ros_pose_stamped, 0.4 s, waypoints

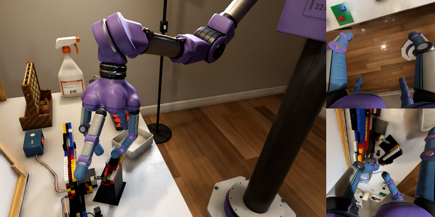R 778 -324 175, 30 16 -94, -46 89 0, 18, tips 0 -20 179, 145 0 158, 0 18 178, -145 0 158. L 736 258 256, 0 0 -100, 0 -100 0, 195, tips 0 110 179, 110 0 179, 0 -110 179, -110 0 179. Camera 1049 19 590, -68 -48 -56, -61 79 6
right_pose: {position: {x: 0.7780, y: -0.3245, z: 0.1748}, orientation: {x: -0.235, y: 0.957, z: 0.041, w: 0.167}}
right_gripper: {position: 0.0182}
right_thumb: {thumb_x: 0.0000, thumb_y: -0.0200, thumb_z: 0.1787}
right_index: {index_x: 0.1452, index_y: 0.0000, index_z: 0.1583}
right_middle: {middle_x: 0.0000, middle_y: 0.0178, middle_z: 0.1779}
right_ring: {ring_x: -0.1452, ring_y: 0.0000, ring_z: 0.1584}
left_pose: {position: {x: 0.7364, y: 0.2579, z: 0.2557}, orientation: {x: 1.000, y: 0.000, z: 0.001, w: 0.000}}
left_gripper: {position: 0.1954}
left_thumb: {thumb_x: 0.0000, thumb_y: 0.1098, thumb_z: 0.1788}
left_index: {index_x: 0.1099, index_y: 0.0000, index_z: 0.1788}
left_middle: {middle_x: 0.0000, middle_y: -0.1099, middle_z: 0.1788}
left_ring: {ring_x: -0.1099, ring_y: 0.0000, ring_z: 0.1788}

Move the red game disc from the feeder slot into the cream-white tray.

right_pose: {position: {x: 0.7896, y: -0.3175, z: 0.1359}, orientation: {x: -0.235, y: 0.956, z: 0.041, w: 0.168}}
right_gripper: {position: 0.0219}
right_thumb: {thumb_x: 0.0000, thumb_y: -0.0208, thumb_z: 0.1792}
right_index: {index_x: 0.1461, index_y: 0.0000, index_z: 0.1578}
right_middle: {middle_x: 0.0000, middle_y: 0.0208, middle_z: 0.1791}
right_ring: {ring_x: -0.1461, ring_y: 0.0000, ring_z: 0.1579}
left_pose: {position: {x: 0.7365, y: 0.2581, z: 0.2556}, orientation: {x: 1.000, y: 0.001, z: 0.001, w: 0.000}}
